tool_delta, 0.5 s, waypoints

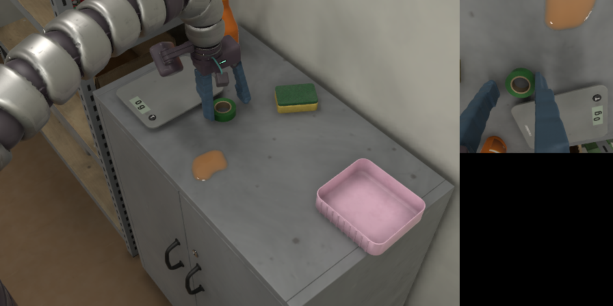R -73 948 952, 0 100 0, -86 0 -51, 79. Camera 969, -2 75 66, 100 3 0

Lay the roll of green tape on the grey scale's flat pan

R500501506501500500475
